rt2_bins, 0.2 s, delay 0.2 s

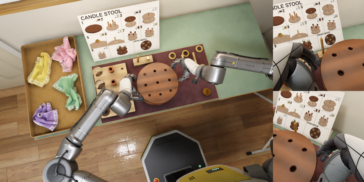R 617 -77 130, -5 42 -91, 100 4 -3, 63, tips 12 10 134, 25 92 135, 6 86 135, -11 44 70. L 615 156 131, -4 -42 -91, -100 2 3, 62, tips 12 -11 134, 24 -90 135, 7 -86 135, -11 -44 70. Base. Camera 423 217 1087, 17 -6 -98, -30 -95 0

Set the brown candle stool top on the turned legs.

0 128 128 127 128 129 128 137 128 128 128 128 128 128 128 128 128 128 128 128 128 128 128 128 128 128 141 128 128 128 128 128 128 128 128 128 128 128 128 128 128 128
